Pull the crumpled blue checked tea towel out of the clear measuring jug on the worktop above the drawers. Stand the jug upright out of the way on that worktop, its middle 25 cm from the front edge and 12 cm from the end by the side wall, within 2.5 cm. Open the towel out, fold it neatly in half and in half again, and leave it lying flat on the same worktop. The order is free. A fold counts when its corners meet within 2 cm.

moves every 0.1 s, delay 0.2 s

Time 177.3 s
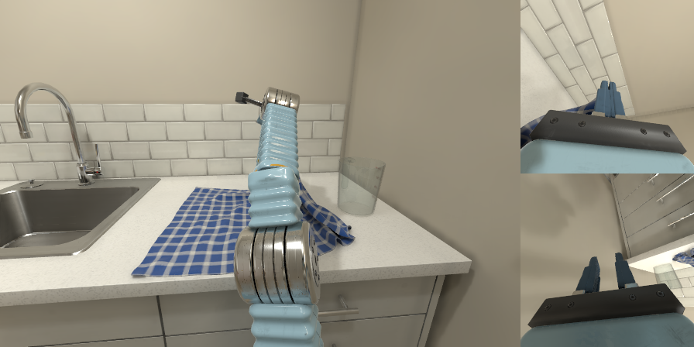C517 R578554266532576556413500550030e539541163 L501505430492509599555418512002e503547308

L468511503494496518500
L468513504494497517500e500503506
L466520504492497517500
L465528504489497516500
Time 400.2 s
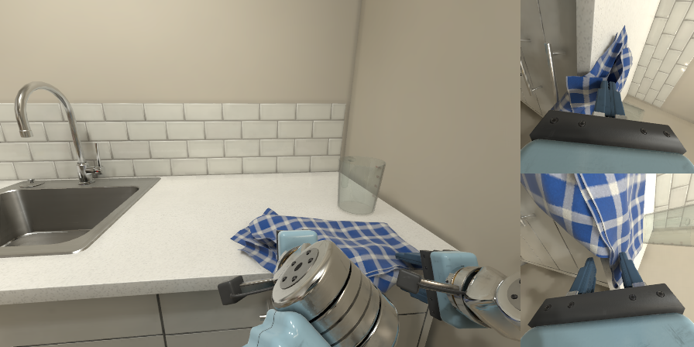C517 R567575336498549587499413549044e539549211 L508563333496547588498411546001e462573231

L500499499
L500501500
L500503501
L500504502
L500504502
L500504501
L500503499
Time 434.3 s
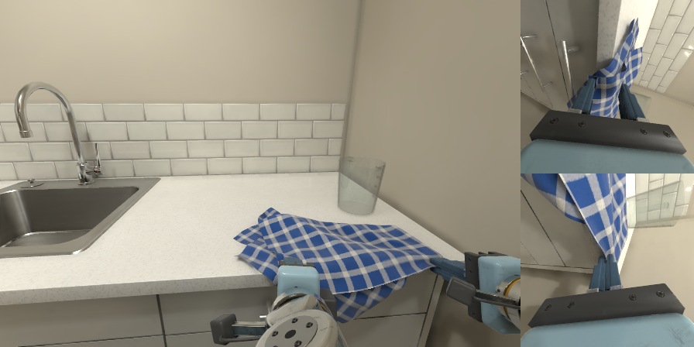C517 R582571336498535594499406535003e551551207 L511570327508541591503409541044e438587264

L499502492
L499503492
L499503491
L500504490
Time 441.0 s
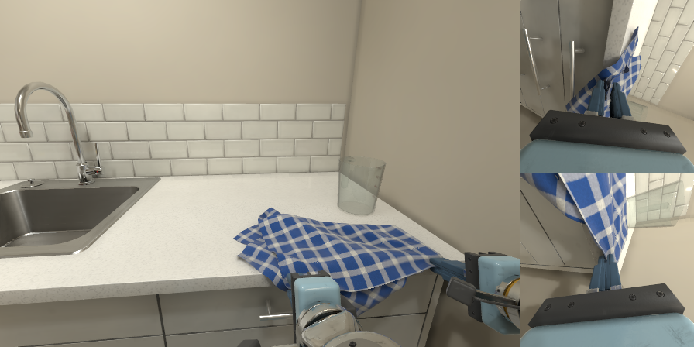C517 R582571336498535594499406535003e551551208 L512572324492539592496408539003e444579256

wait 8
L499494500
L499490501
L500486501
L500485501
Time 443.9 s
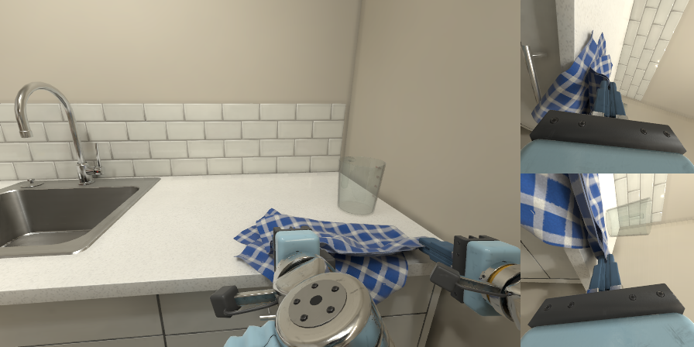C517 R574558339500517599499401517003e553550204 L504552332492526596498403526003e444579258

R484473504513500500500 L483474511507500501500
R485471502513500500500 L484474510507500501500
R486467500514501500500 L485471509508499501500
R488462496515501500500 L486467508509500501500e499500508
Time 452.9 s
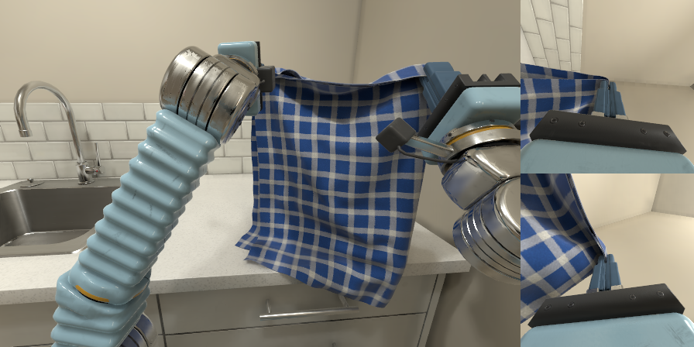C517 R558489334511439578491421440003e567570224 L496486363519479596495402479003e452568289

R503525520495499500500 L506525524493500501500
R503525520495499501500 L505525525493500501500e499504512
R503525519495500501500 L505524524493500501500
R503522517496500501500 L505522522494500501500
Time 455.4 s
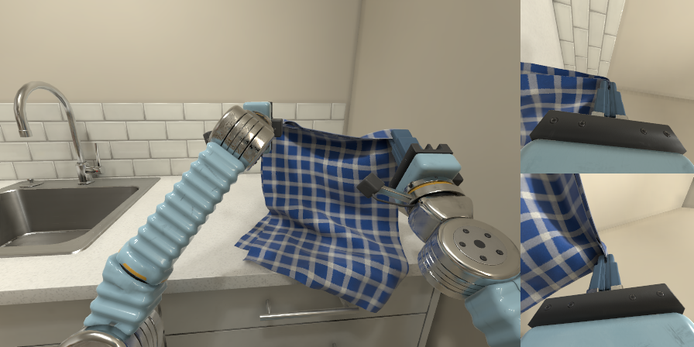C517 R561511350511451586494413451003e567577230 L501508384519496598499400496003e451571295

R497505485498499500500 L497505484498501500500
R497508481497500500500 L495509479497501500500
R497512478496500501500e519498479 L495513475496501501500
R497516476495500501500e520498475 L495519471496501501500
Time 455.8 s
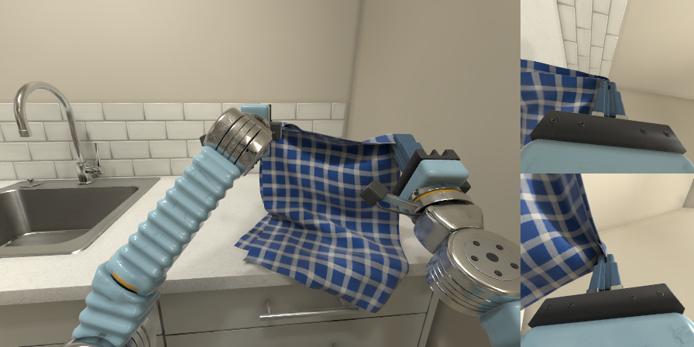C517 R560514345510452587494412453003e573576224 L500510378520499598499400499003e448573292

R497520476494500501500e518496473 L495524470495501501500
R497523475494500500500e516493471 L493529468494501501500
R497526475493500501500e514493470 L493532467493501501500e485521485
R497526475492500501500e512493470 L493534467493501501500
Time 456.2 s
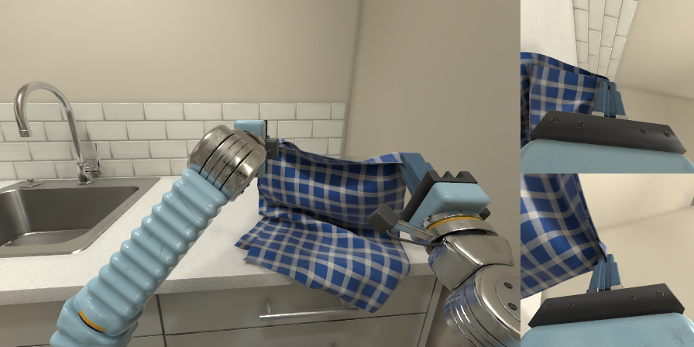C517 R559522335511459591495409459003e581575213 L498520367521505598501400505003e443579285

R497527475492500501500e510493470 L494534467493501502500
R497525475492500501500e508493471 L494533468493501502500
R497525476493500501500e507493472 L494532468493501502500
R497524478493500501500e505494475 L494530470493501501500
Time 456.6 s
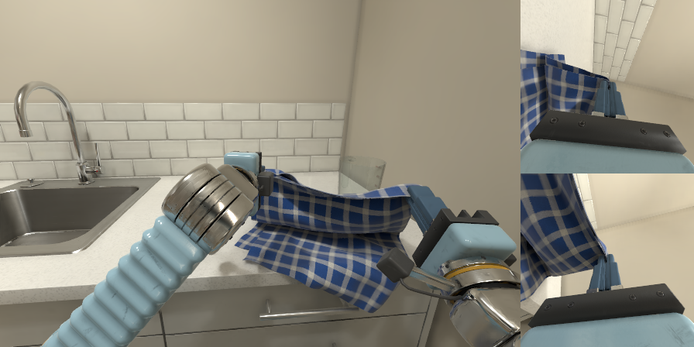C517 R558533325512469594496405469003e585572201 L496534354521514597503401513003e437588278

R498523479494500501500 L495529471493500501500
R498522480494500500500 L495528473494500501500
R497521481494500500500 L495527473494500502500
R497520482494500501500 L495526474493500502500
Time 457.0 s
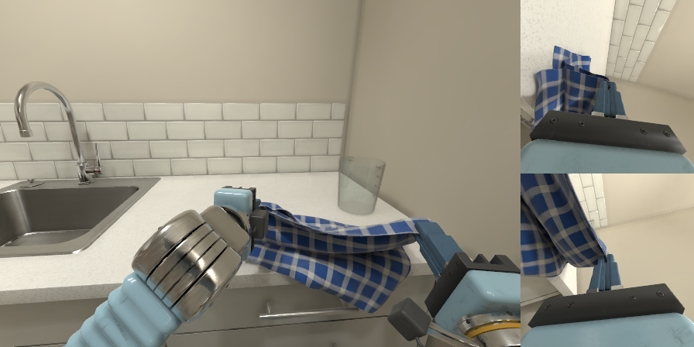C517 R557544317512477597497403477003e588571191 L493547342521522595504402521003e433596271

R497520482494500501500 L496526474493500502500
R498520481494500501500 L496526473494500501500
R498520481494500500500 L495526474494500501500e495518500
R498518483495500501500 L496523476494501501500e495515519
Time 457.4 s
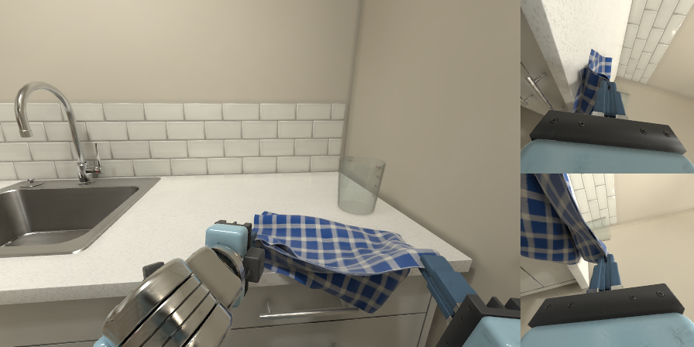C517 R556552310512485598498401485003e588569183 L492558332521530593506405529003e432603265

R498516486496500501500 L497520480494501501500e495512529
R498511490497500501500 L497515486496500501500e498507523
R499506493498500500500 L498509491497500501500e499503514
R500503497 Le500500506
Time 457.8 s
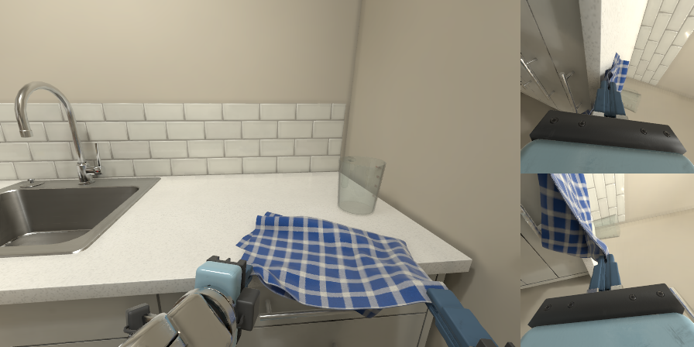C517 R555559304512491599499400491003e588568177 L490567324521536591508407535003e430609273

L500500498
R500499499
hold
hold
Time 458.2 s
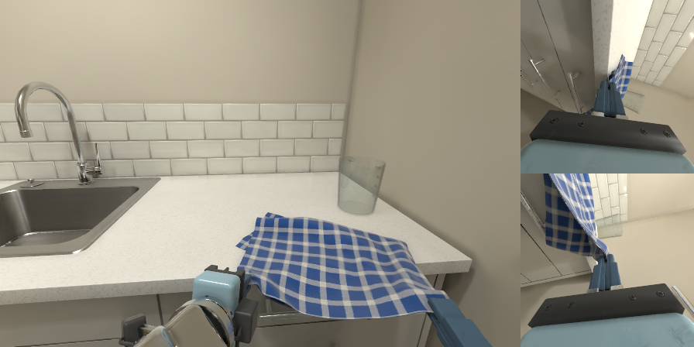C517 R555560304512491599499400492003e588568176 L490568323521538590508407537003e430609274

hold
hold
R500499500 L501499500
hold
hold
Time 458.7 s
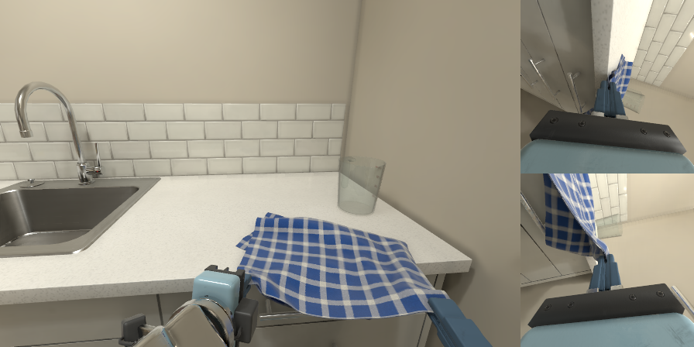C517 R555560303512491599499400492003e588568176 L490568323521538590508407537003e430609274

R500498500
hold
hold
R500499499
L500498499500500500513
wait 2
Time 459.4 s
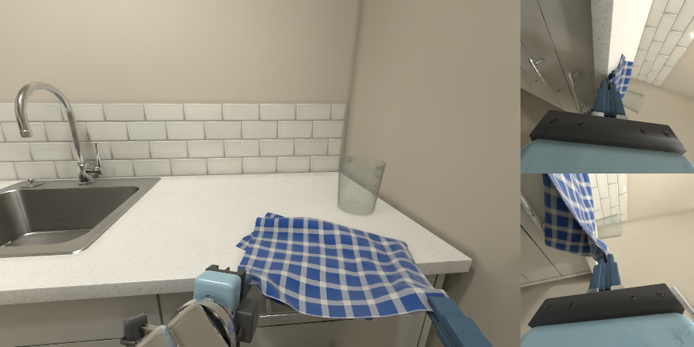C517 R555560304512491599499400492003e588568177 L490568323521538590508407537003e430609274

hold
hold
L500498499
hold
L500497499
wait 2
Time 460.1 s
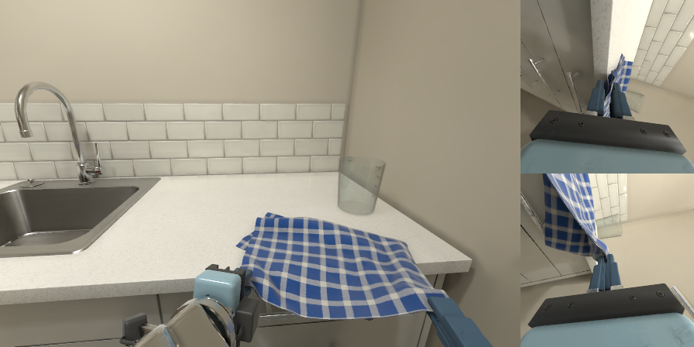C517 R555560304512491599499400492003e588568177 L490568323521538590508407537016e430609274

L499498500
hold
hold
hold
hold
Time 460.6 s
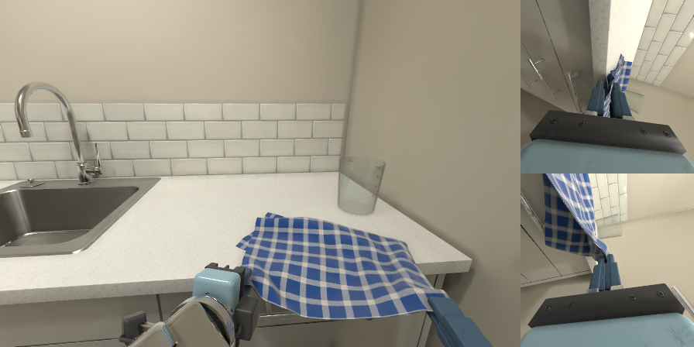C517 R555560304512491599499400492003e588568177 L490567323521538590508407537016e430609274

L501498499500500500505
L501496500500500500518
L500494501
L500492502500500500518
L500490503
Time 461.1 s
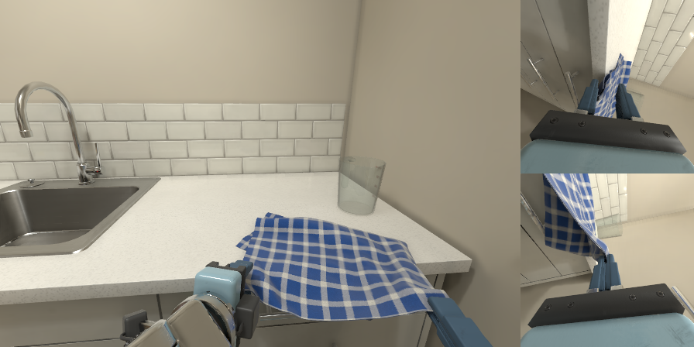C517 R555560304512491599499400492003e588568177 L490566323521538590508407537034e430608275

L501489503500500500518
L501490503
L501491502501499500505
L500493502
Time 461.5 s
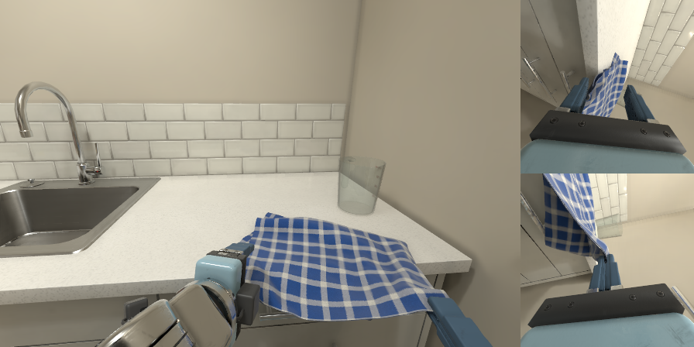C517 R555560304512491599499400492003e588568177 L490563325521538590508408537065e431604275

L500494501
hold
hold
hold
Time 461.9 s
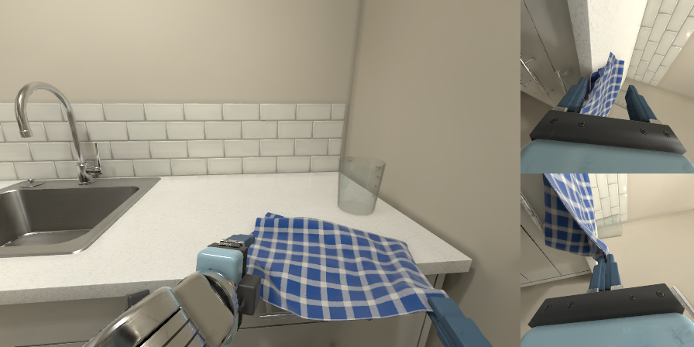C517 R555560304512491599499400492003e588568177 L491561325520537590508407537070e431603275

L499499497
L497499495
L494498492
L492497490
L490495489499501500500
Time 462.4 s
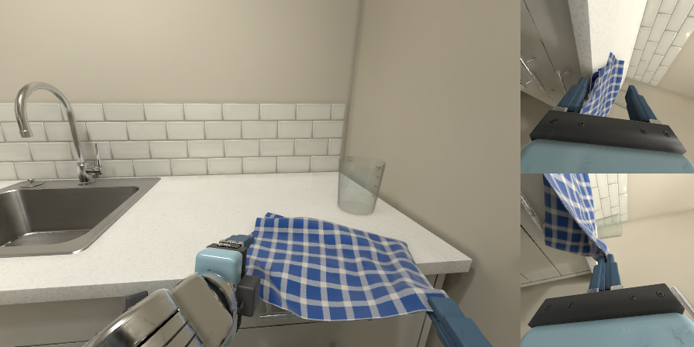C517 R555560304512491599499400492003e588568177 L490561324520537591508407536070e431604274

L490493491498501500500
L491488495496501501500
L493484500494501502500
L496481507492501502500
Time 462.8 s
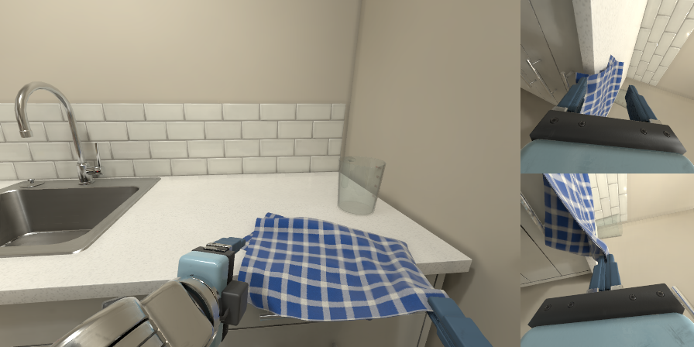C517 R555560304512491599499400492003e588568177 L486559321521539590508408538070e431603273

L498480513491502502496e510472501
L502482518489502503500e513468496
L504485522487501504497e516465493
L506489527486501504500e519463493
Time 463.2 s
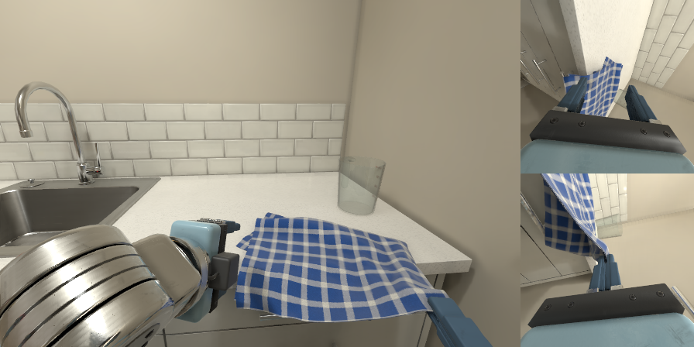C517 R555560304512491599499400491003e588568177 L484552324522550584512413549066e435591273

L507493530485501504497e522462494
L508495530485501504500e526461496
L509496531484501505496e530459500
L509497530485501505500e533460504
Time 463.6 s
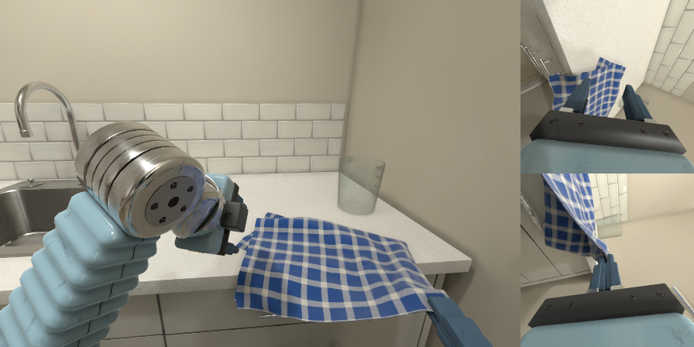C517 R555560304512491599499400492003e588568177 L487549336520568571518427565060e444576271

L508500529485501504497e534463508
L508503526486501504500e532469512
L507506525486501504496e531473517
L507508524486501505500e531476520
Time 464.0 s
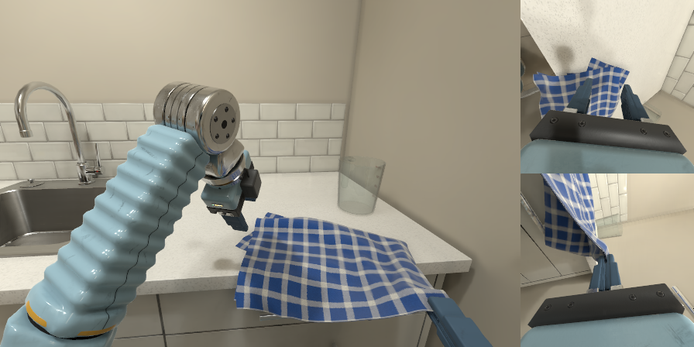C517 R555560304512491599499400492003e588568177 L491549348517583553524444580053e458561274

L507510523486501505497e531480523
L508510523487501505500e530483527
L507510521487501504500e530486528
L506508519488501504500e530488526
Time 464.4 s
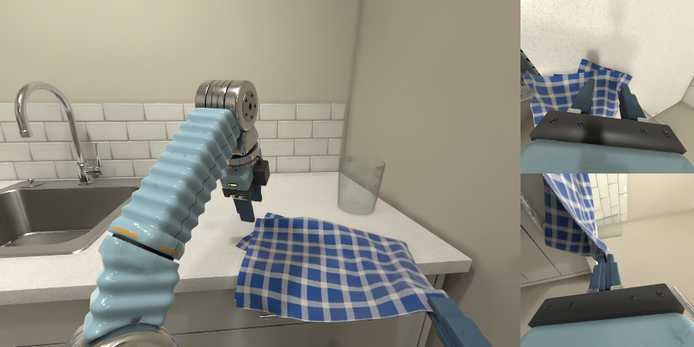C517 R555560304512492599499400492003e588568176 L494553358512593535528463589046e470552284

L505507516490501504500e527491524
L503505511493501503500e519495519
L502502507496500502500
L500500503498500501500
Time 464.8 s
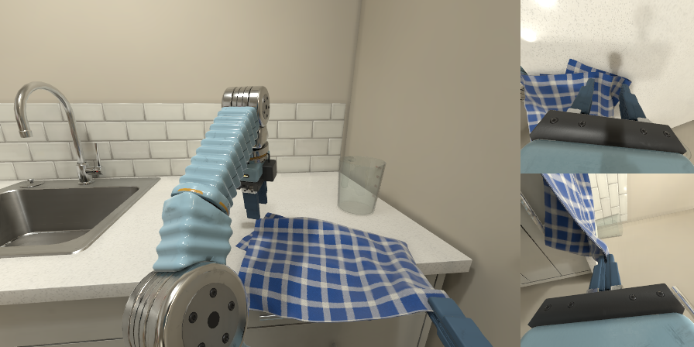C517 R555560304512492599499400492003e588568176 L496557365507598519531480593046e481548293

hold
hold
hold
hold
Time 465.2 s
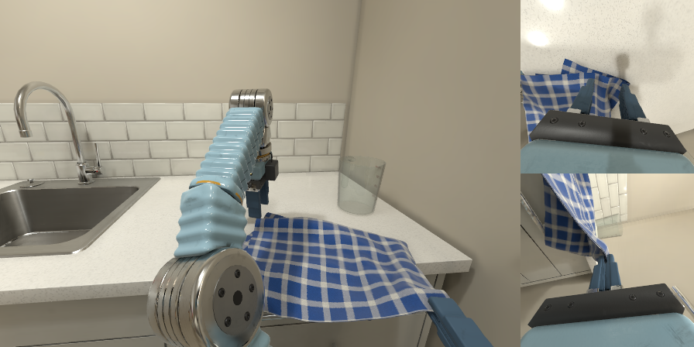C517 R555560304512492599499400492003e588568176 L497557367506598516532483593046e482548295

hold
L499499499
hold
hold
L499498499
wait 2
L499500499
L500502500
L500506500
L500509501
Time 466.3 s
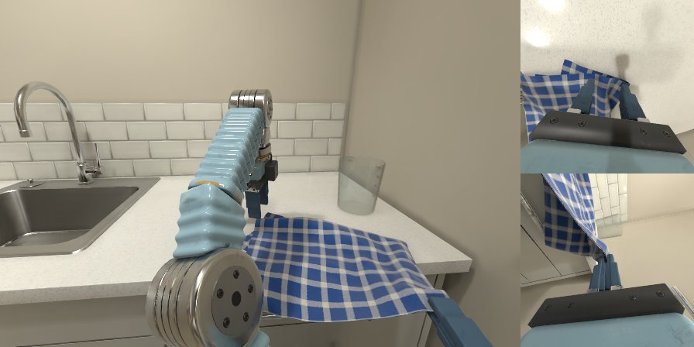C517 R555560304512492599499400492003e588568176 L496558367506598516532483593046e482548295

L500511501
L500512502
L500511501
L500509501
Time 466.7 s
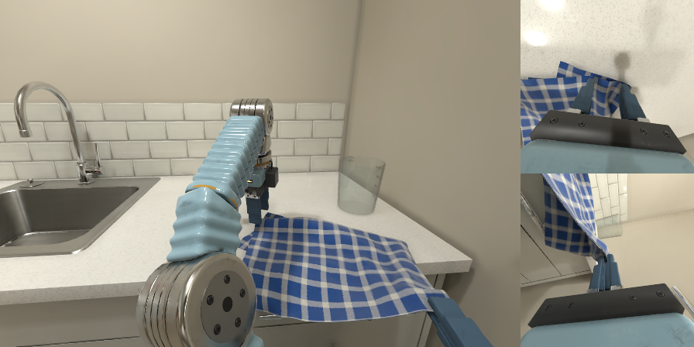C517 R555560304512492599499400492003e588568176 L497563368506598516532483593046e479549293

L500506501
L499504500
hold
L499499499
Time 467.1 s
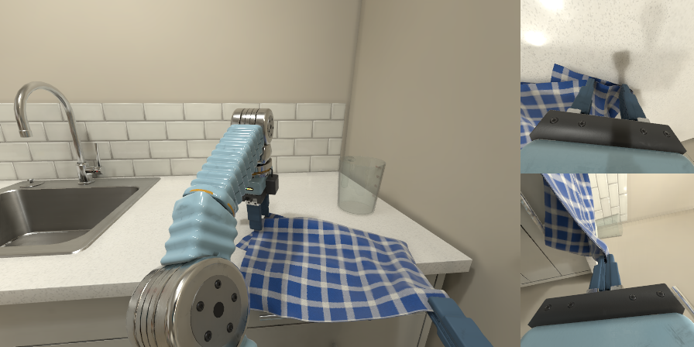C517 R555560304512492599499400492003e588568176 L497566369506599516532483593046e478549292

hold
L500498499500500500460
L500498499500500500460
L500499499500500500461
hold
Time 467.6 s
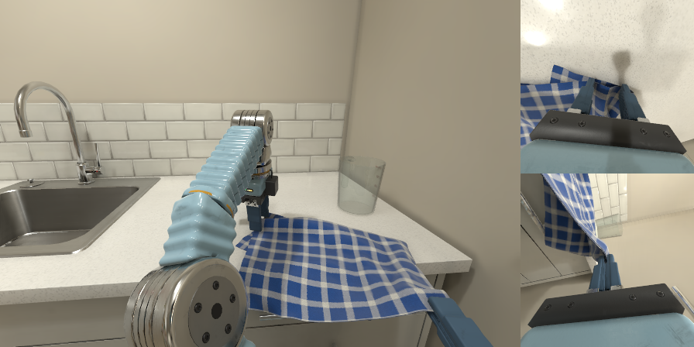C517 R555560304512492599499400492003e588568176 L497567369506599516532483593032e478549292

hold
L499498499
hold
hold
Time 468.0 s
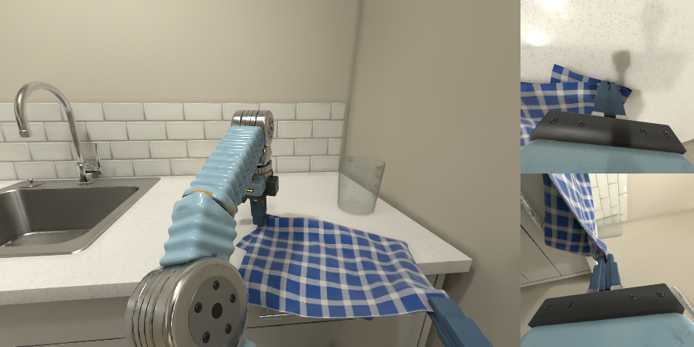C517 R555560304512492599499400492003e588568176 L497567369506599516532483593003e478549292

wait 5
L500498500
L500497500
L500496501
L500494502
L501494503
L501493503
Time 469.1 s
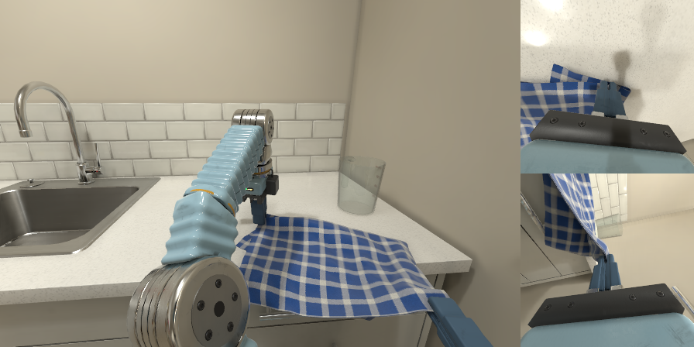C517 R555560304512491599499400492003e588568176 L497566369506599516532483593003e479549293

L501494502
L501494502
L500495501
L500496501
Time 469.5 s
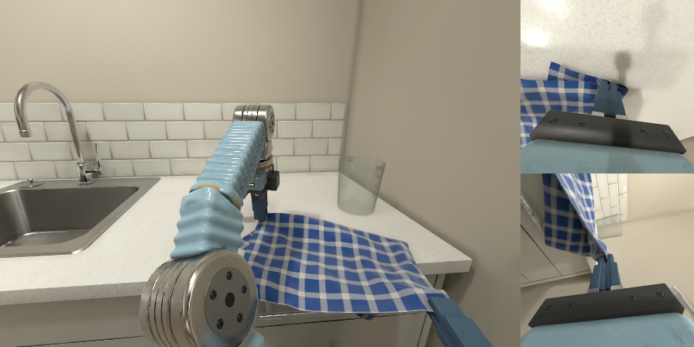C517 R555560304512492599499400492003e588568176 L498564371506599516532483593003e481549295

hold
hold
hold
L499497498
